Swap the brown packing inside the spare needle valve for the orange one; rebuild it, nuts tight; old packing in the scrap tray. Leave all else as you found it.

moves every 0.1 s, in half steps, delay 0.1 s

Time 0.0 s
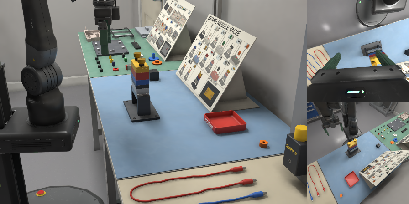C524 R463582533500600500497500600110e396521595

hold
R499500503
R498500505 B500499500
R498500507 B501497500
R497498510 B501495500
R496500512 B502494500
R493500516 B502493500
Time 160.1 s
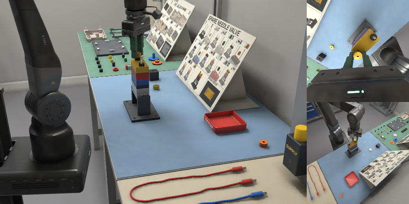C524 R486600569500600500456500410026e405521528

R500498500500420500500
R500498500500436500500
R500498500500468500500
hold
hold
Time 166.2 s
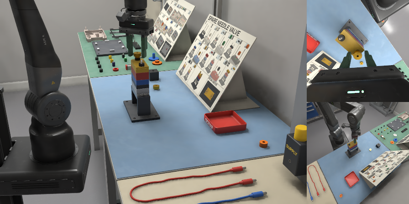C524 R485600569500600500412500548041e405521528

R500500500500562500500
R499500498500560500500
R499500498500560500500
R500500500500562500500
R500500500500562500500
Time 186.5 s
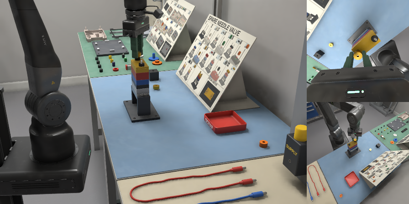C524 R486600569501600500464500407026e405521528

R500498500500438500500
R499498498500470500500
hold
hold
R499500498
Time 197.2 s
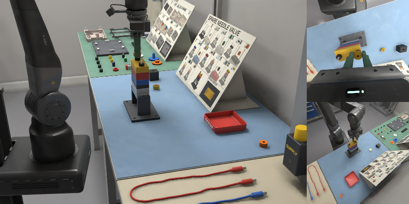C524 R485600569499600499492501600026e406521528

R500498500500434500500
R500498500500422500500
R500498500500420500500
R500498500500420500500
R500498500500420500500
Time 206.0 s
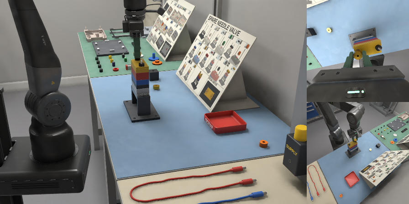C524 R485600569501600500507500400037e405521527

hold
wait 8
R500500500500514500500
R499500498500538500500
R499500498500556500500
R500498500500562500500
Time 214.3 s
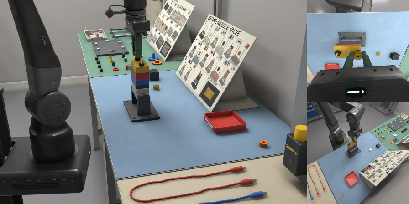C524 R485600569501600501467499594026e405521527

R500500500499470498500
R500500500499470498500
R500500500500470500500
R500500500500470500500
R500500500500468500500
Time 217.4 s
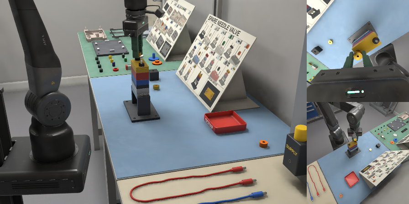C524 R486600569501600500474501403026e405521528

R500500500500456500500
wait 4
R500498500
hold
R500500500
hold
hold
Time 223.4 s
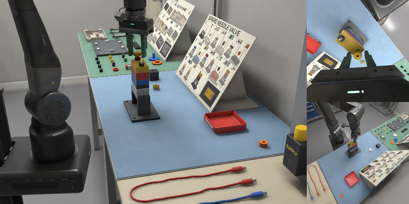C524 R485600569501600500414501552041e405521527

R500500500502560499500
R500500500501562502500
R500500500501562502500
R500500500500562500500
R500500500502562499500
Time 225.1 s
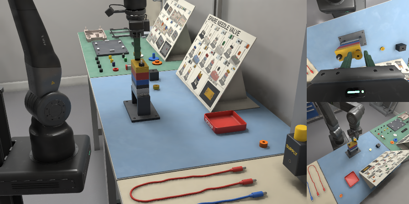C524 R485599569501600501494500600037e405521527

hold
R500500500500500500496
R500500500
R500500500500500500496
hold
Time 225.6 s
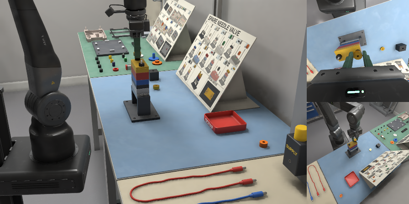C524 R485600569501600501494500600027e405521527

R499500498500500500496
hold
R499500498500500500496
hold
R500500500
hold
hold
R500500500500500500505
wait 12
R500500500500492500500
R500500500500462500500
R500500500500434500500
R500500500500422500500
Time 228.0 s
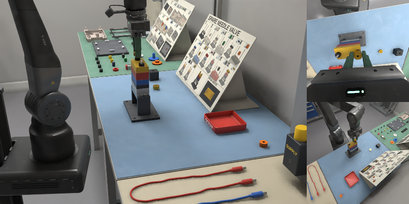C524 R485600569501600501475500597026e405521527

R500500500499422498500
R500500500499422498500
R500500500497420499500
R499500498497420499500
R499500498499420498500
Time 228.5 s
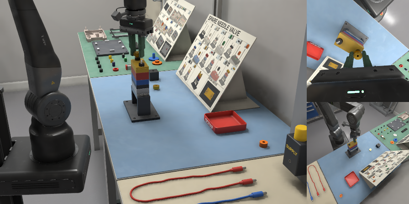C524 R485600569501600501416500554026e405521527

R499500498499420498500
R500500500497420499500
R500498500497422499500
R500498500499422498500
R500498500499420498500
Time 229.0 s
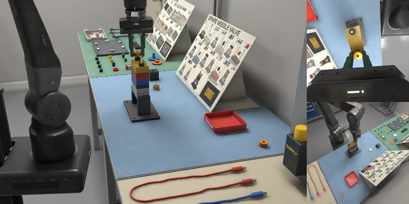C524 R485600569501600501401501483026e405521528

R500498500499420498500
R500498500499420498500
R500500500499420498500
R500500500499420498500
R500498500500420500500
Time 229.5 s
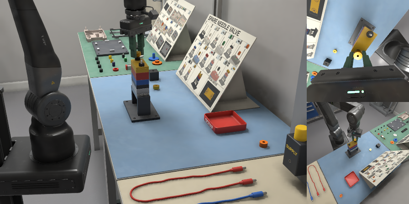C524 R486599569501600500440501420026e405521527

R500498500500422500500
R500500500499422498500
R500500500499428498500
R500500500500456500500
hold
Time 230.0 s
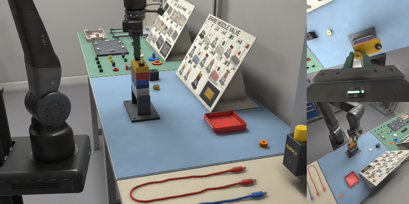C524 R486599569501600501504501400026e405521527

hold
R500500500500500500500
hold
R500498500
hold
R500500500
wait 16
R500500500500500500515
hold
hold
hold
hold
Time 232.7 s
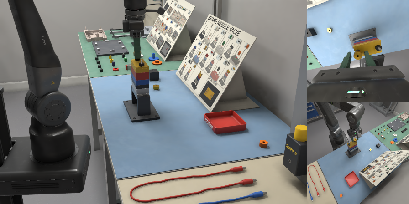C524 R486599569501600501507501400041e405521527

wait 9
R500500500500506500500
R500500500500528500500
R499500498500550500500
R499500498500560500500
R500498500502562499500
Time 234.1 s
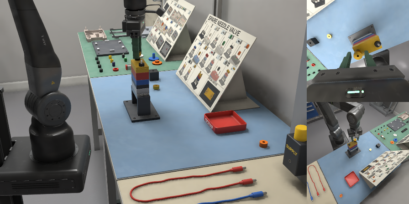C524 R486600569501600500481501402041e405521527

R500500500503562501500
R500500500501562502500
R502500499500562500500
R502500499500560500500
R499500498500560500500
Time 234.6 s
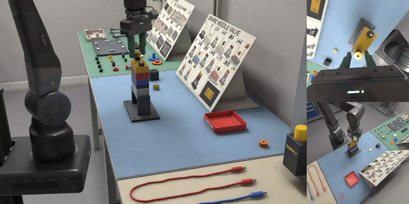C524 R486600569501600501430501429041e405521527

R500500500501562502500
R500498500503562501500
R500498500500562500500
R497500499500562500500
R499500498500560500500
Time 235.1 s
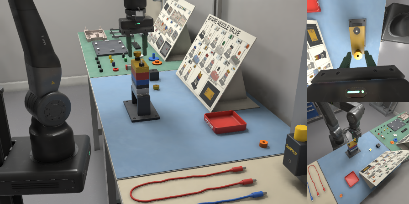C524 R486599569501600500402501479041e405521527

R499500498500560500500
R500500500501562502500
R500500500503562501500
R500500500502562499500
R500500500500562500500
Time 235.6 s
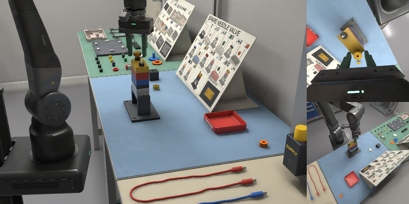C524 R485599569501600501407501536041e405521527

R500500500500562500500
R500500500500560500500
R500498500501560502500
R502500499501562502500
R502500499502562499500
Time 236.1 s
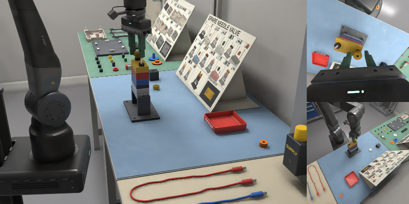C524 R485599569501600500442500581041e405521527

R499500498502562499500
R499498498500562500500
R499500498500556500500
R500500500500532500500
hold
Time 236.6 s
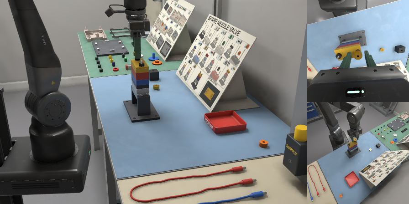C524 R485600569501600500492500600041e405521527

hold
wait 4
R497500499500500500496
hold
R500500500
hold
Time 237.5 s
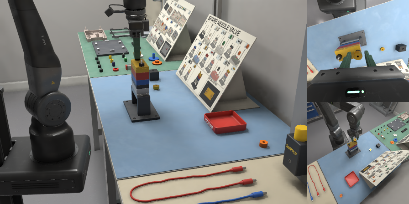C524 R485599569501600500493500600041e404521527

R500500500500500500496
hold
R499498498500500500496
hold
R500500500500500500496
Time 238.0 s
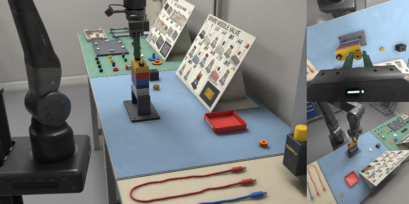C524 R485599569501600500493500600029e405521527

hold
R502500499502500499496
hold
R502500499500500500496
R500500500
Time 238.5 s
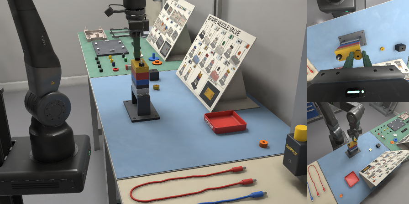C524 R485599569501600500493500600026e404521527

hold
R500500500500500500505
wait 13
R500500500500494500500
R500500500500464500500
R500500500500434500500
R500500500498422501500
R502500499498422501500
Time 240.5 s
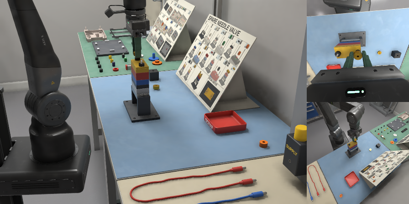C524 R485599569501600501468500595026e404521527

R502500499499422498500
R502500499499420498500
R502500499499420498500
R502500499497420499500
R499500498497420499500
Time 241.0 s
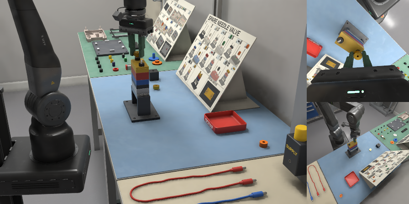C524 R485599569501600501412500548026e404521527

R499500498499420498500
R500500500499420498500
R500500500499422498500
R500500500499422498500
R500500500499420498500
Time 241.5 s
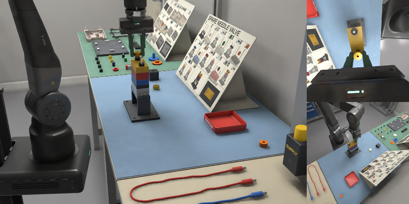C524 R486599569501600501403501475026e405521527

R500500500499420498500
R500500500499420498500
R500500500499420498500
R500500500499420498500
R500500500500420500500
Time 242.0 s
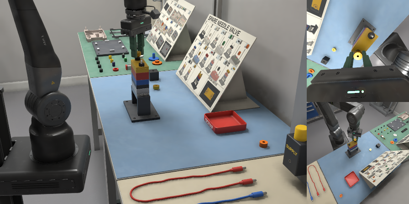C524 R486599569501600501446501416026e405521527

R500500500500422500500
R500500500499430498500
R500500500499456498500
hold
hold
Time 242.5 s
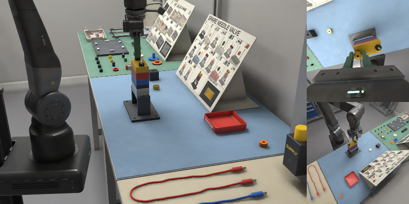C524 R486599569501600501506501400026e405521527

R500500500500500500500
hold
R500498500
hold
R500500500
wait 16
R500500500500500500515
hold
hold
hold
hold
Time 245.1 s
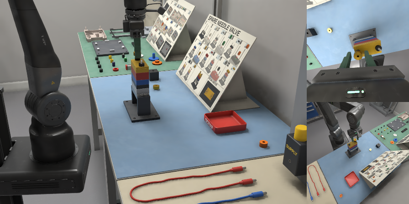C524 R486599569501600501507501400041e405521527

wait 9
R500500500500506500500
R499500498500528500500
R499500498500550500500
R499498498500560500500
R500500500500562500500
R500500500503562501500
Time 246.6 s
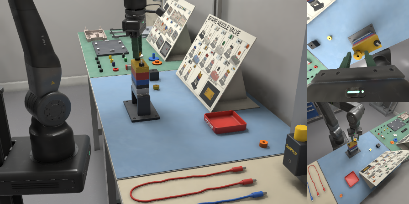C524 R486599569501600500476501403041e405521527

R500500500503562501500
R500498500500562500500
R498500501500560500500
R498500501500560500500
R500500500500562500500
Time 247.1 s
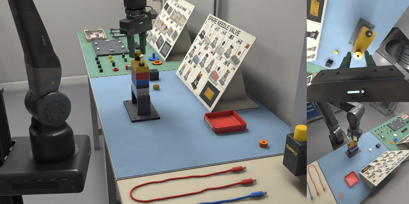C524 R486599569501600501426501432041e404521527

R502500499501562502500
R501500497503562501500
R499500498502562499500
R497500499500562500500
R500500500500560500500
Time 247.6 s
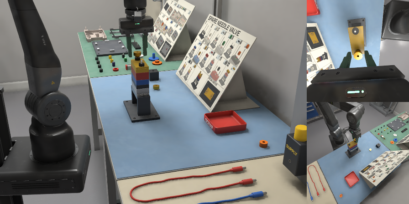C524 R486599569502600501401502484041e404521527

R500500500501560502500
R500500500501562502500
R500498500500562500500
R500498500500562500500
R499500498502562499500
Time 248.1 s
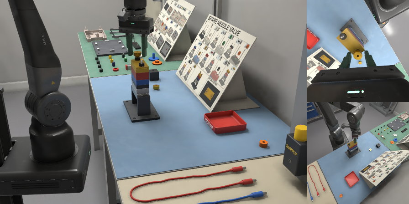C524 R485599569501600500409501541041e405521527

R499500498502560499500
R499500498501560502500
R500500500501562502500
R502500499500562500500
R500498500500562500500
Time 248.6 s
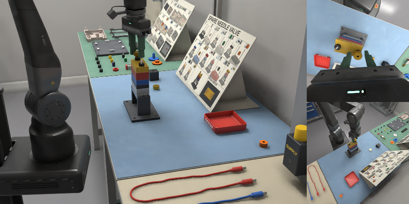C524 R485599569501600500446500584041e405521527

R500500500502562499500
R500500500502554499500
R500500500501532502500
hold
R502500499500502500500
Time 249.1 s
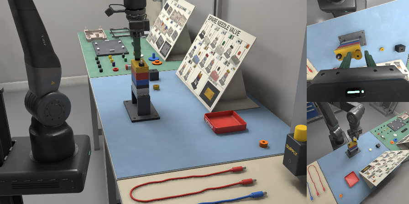C524 R485599569501600500492500600041e405521528

hold
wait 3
R499500498500500500496
hold
hold
R500500500500500500496
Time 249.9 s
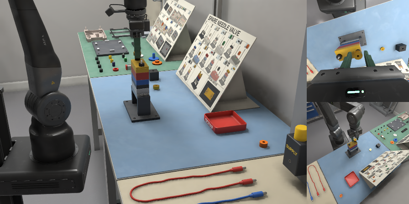C524 R485599569501600500493500600037e405521528

hold
R500500500500500500496
hold
R500498500500500500496
hold
